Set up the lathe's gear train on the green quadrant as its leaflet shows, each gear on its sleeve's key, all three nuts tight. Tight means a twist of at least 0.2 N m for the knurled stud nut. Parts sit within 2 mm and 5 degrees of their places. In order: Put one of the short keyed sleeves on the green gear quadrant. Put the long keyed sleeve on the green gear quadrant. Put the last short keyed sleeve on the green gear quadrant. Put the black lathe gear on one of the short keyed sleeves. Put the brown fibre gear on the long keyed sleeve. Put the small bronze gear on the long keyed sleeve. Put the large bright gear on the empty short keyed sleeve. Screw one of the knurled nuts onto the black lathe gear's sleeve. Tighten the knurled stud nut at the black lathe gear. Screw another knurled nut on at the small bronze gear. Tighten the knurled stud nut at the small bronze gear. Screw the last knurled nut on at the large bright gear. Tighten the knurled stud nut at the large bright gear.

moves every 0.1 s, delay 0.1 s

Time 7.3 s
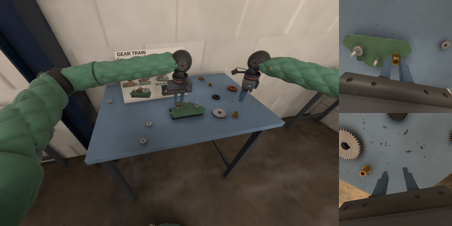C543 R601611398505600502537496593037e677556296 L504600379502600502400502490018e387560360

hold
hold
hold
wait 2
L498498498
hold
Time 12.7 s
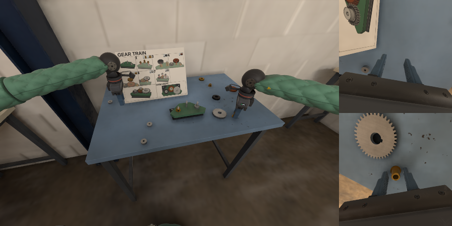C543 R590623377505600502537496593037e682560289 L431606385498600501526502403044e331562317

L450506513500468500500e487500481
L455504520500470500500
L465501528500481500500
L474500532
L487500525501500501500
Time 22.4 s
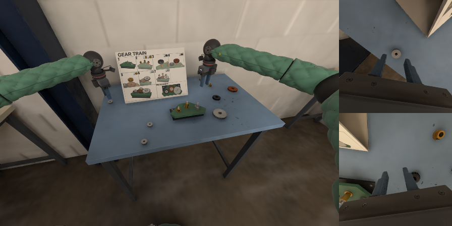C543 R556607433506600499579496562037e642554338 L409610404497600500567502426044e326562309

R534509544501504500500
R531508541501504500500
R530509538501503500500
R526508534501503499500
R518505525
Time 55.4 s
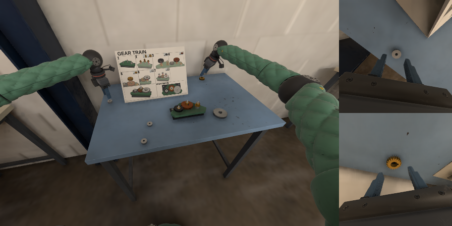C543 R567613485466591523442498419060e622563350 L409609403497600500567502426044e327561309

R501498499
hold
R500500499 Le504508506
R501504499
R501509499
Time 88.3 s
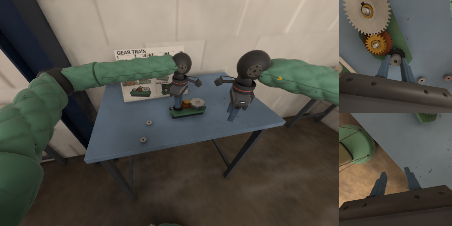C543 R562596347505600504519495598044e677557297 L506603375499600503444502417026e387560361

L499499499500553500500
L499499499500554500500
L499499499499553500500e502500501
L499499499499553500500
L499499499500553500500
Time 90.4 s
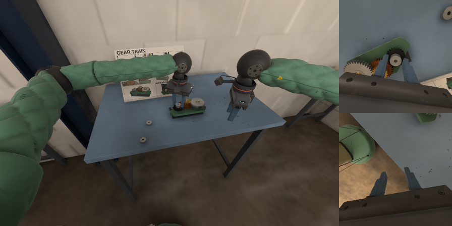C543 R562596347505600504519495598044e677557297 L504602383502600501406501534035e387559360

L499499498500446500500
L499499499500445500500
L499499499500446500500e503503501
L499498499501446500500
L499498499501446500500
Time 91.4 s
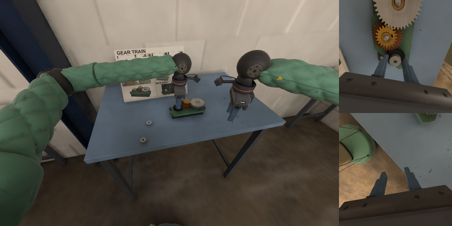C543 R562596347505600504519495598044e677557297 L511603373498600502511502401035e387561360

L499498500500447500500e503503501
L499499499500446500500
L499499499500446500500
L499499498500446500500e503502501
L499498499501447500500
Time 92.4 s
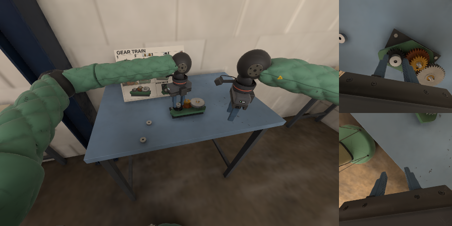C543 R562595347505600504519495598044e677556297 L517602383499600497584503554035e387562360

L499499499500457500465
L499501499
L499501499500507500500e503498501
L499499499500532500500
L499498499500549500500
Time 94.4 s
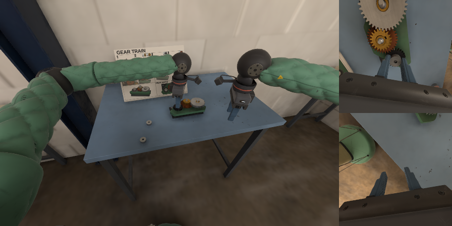C543 R562595347505600504519495598044e677556297 L508602373499600502468502405027e387560360

L499498499500553500500
L499498499500553500500e502498501
L500498499500554500500
L500498499500555500500
L500498499500555500500
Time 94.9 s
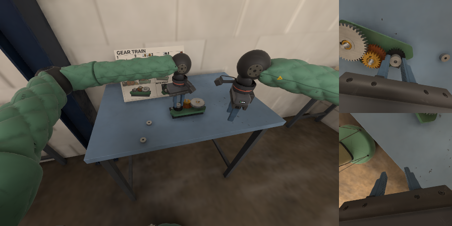C543 R562596347505600504519495598044e677557297 L504603379501600502403502476027e386559360

L499498499500553500500e503500501
L499498499500553500500
L499498499500555500500
L499498499500550500500
L499497499500532500500
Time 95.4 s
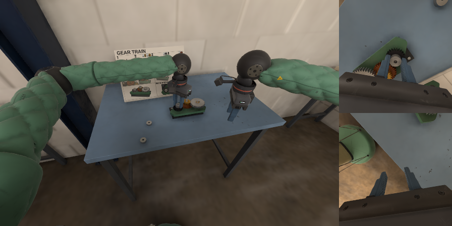C543 R562596347505600504519495598044e677557297 L506603385503600500429502570027e386559360

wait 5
L500496499
hold
hold
L499499499
hold
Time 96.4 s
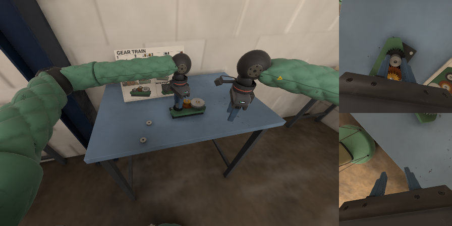C543 R562596347505600504519495598044e677557297 L508603386503600499451502587027e387559360

hold
hold
L499497499500498500515
L500496499500493500508
L500496499500476500500
L499497499500457500500
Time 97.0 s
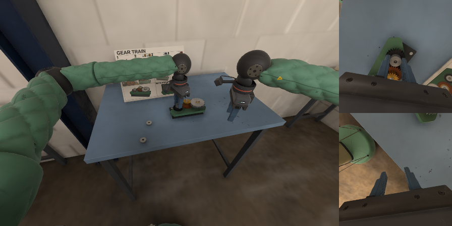C543 R562596347505600504519495598044e677557297 L507603386502600499447502585035e387559360

L499499498500448500500e503502501
L499499499500445500500
L499498499500447500500
L499499499500446500500
L499499499500447500500e503502501
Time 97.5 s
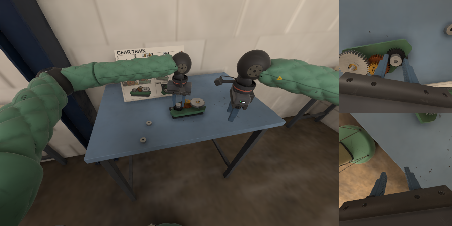C543 R562596347505600504519495598044e677557297 L504603381502600501400502509035e387560360

L499499499500446500500
L499498499500446500500
L499498498500447500500
L499499499500446501500
L499499499500446501500e503503501
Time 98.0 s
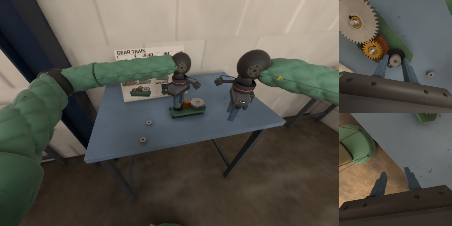C543 R562596347505600504519495598044e677557297 L506602375500600502439502421035e387561360

L499498499500447500500
L499498499501446500500
L499500499500446500500e502503501
L499498500500447500500
L499498500500446500500
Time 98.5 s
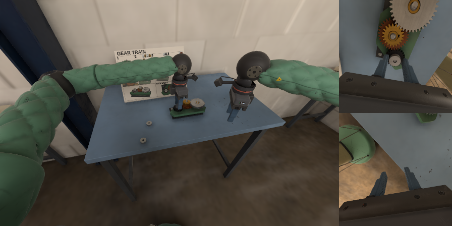C543 R562596347505600504519495598044e677557297 L513603373497600501535502406035e387562360

L500498499500447500500
L499499498500446500500
L499499499500446500500e503503501
L499499499500445500500
L499498499501446500500
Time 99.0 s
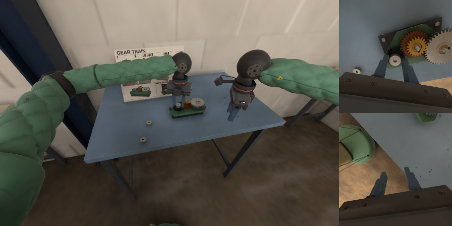C543 R562595347505600504519495598044e677557297 L518602378497600498598502480035e387563360

L499498498501447500500
L499499499500446500500e501505500
L499499499500446500500
L499498499500446500465
L499499499500462500500
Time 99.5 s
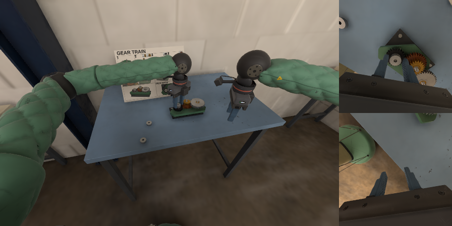C543 R562596347505600504519495598044e677557297 L516603385500600497568502573035e387565360

L499499500
L499499499501512500500e502499501
L499499499500537499500
L499499499500551499500
L499499499500554500500e502498501
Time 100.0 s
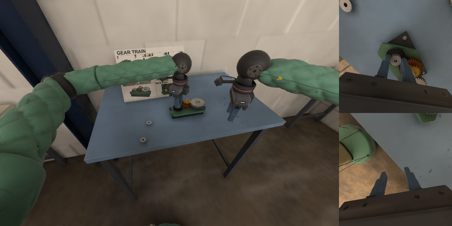C543 R562596347505600504519495598044e677557297 L516603385500600497562502578027e387565360

L499499499501554500500
L500499499500553500500
L500499500500554500500e501499501
L500499500500554500500
L500499500500554500500
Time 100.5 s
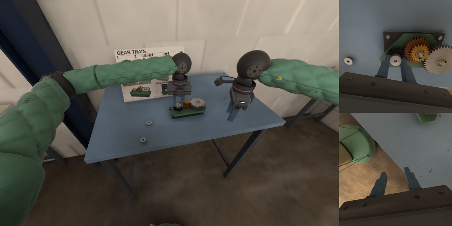C543 R562596347505600504519495598044e677557297 L518603379498600498599502489027e387563360

L500499500500553499500
L500499499500554499500e503497501
L500498499500554499500
L500499499500554499500
L500499499500554499500
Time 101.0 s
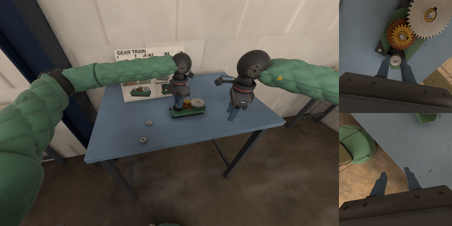C543 R562596347505600504519495598044e677557297 L513603373497600501543502410027e387561361

L500499499500554499500
L500499498500555499500e503499501
L500499498500555500500
L500499498499553500500
L500499498499554500500
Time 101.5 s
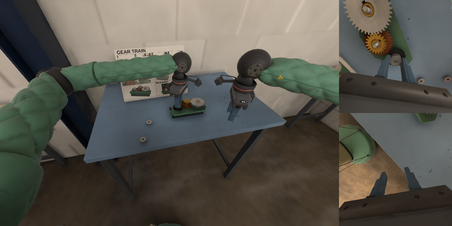C543 R562595347505600504519495598044e677556297 L506602374499600503446502416027e387560360

L500499498499555500500e503501501
L500499497500554500500
L500499497500554500500
L500499497499554500500e502501501
L500499497499553500500
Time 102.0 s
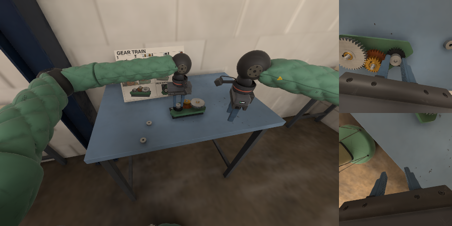C543 R562596347505600504519495598044e677557297 L504603381502600503400502502027e387560360

L500499497499553500500
L500499498499554500500e502502501
L500499498500547500500
L500499498500528500500
hold
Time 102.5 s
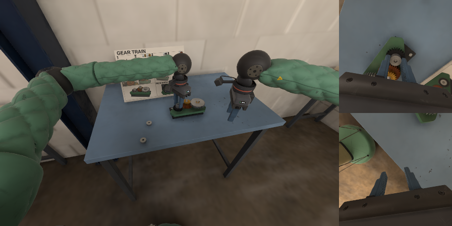C543 R562596347505600504519495598044e677557297 L507603386502600500445502583027e387559360

hold
L500499498500498500515
L499499498500493500508
L499499498500475500500
L499499498500456500500e503503501
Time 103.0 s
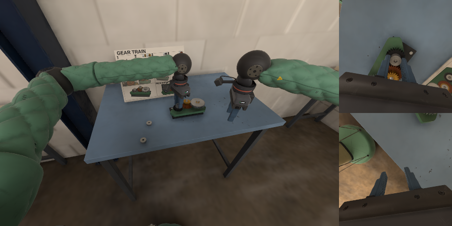C543 R562596347505600504519495598044e677557297 L508603386502600499448502585033e387560360

L499498499500447500500
L499498500500447500500
L499499500500447500500e503503501
L499499499500447500500
L500498499501447500500
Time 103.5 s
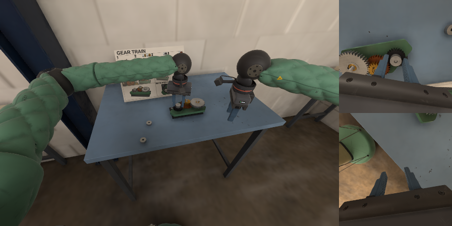C543 R562596347505600504519495598044e677557297 L504603381502600501400502509035e387560360

L500499499501447500500e502502501
L499498499500446500500
L498498499500446500500
L499498499500446500500
L499499499500445500500
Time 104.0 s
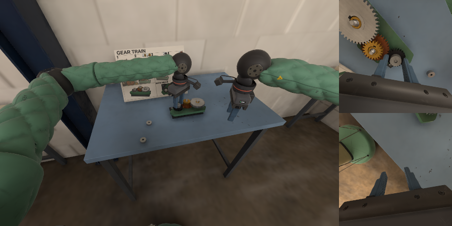C543 R562596347505600504519495598044e677557297 L506603375500600503439502421035e387561360

L499499499500446500500e503502501
L499499498500446500500
L499498498500446500500
L499499499500447500500
L499499500500446500500e504504501
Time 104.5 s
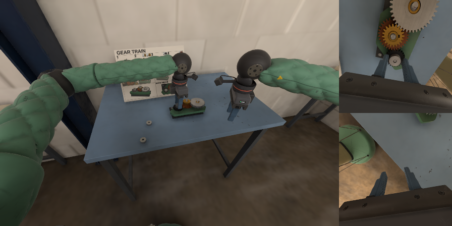C543 R562595347505600504519495598044e677557297 L513603373497600501535502406035e387562360

L499499499500447500500
L499498499500446500500
L499498499500447500500e504504501
L499498499501447500500
L499499499501447500500
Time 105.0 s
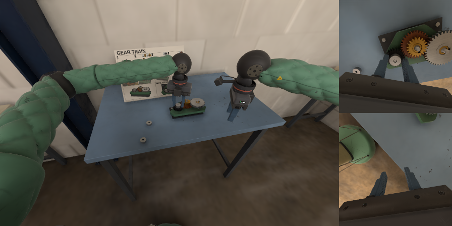C543 R562596347505600504519495598044e677557297 L518603378497600498598502481035e387563360

L499499499500447500500e503505501
L499499499500445500500
L499499499500446500500
L499499499500446500465e501506500
L499499499501462500500
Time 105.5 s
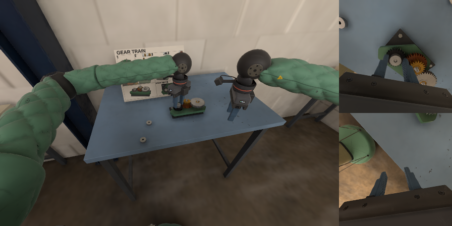C543 R562595347505600504519495598044e677556297 L516603385500600497568503573035e387565360

hold
L499499499500513500500
L499499499500538499500
L499499499500552499500e502497501
L499499499500555500500
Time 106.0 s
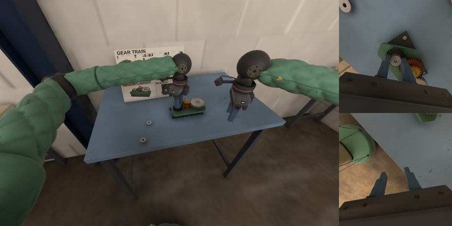C543 R562596347505600504519495598044e677557297 L516603385500600497563502578027e387565360

L499499499500555500500
L499498499500554500500
L499499499500556500500e503498501
L499499500500555500500
L499499499500556500500
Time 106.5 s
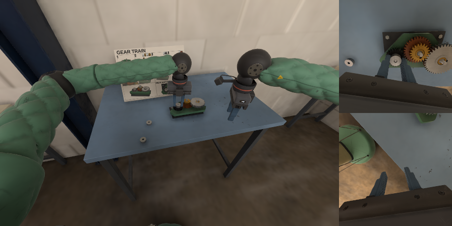C543 R562595347505600504519495598044e677556297 L517603378498600498599502486027e387563360

L499499499500555500500
L500499499500554500500e502499501
L500499499500555500500
L500499499500556500500
L500499499500555500500
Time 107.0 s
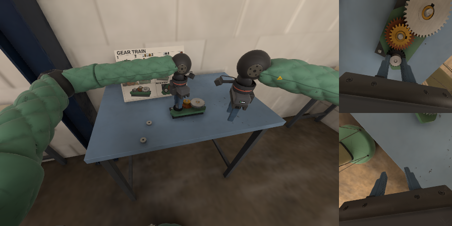C543 R562596347505600504519495598044e677557297 L513603373497600501537502407027e387562360

L500499499500556500500e502499501
L500499499500555500500
L500499498499555500500
L500499498499554500500e502500501
L500498498499556500500
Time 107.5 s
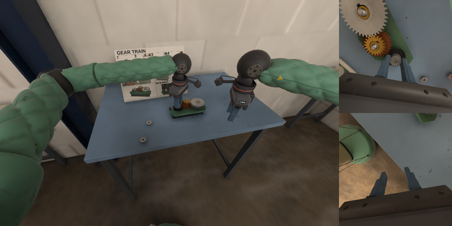C543 R562596347505600504519495598044e677557297 L506603375499600503440502420027e387561360

L500498498500556500500
L500498498500548500500
L500498498499537500500
L500498498499530500500e501498501
L500498499500527499500
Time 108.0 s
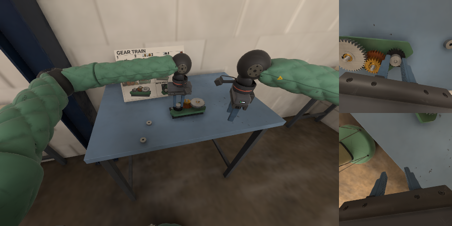C543 R562596347505600504519495598044e677557297 L504603380501600502400501499027e387561360

L500498499500522499500
L500498499500515500500
L499499499500494500500
hold
hold
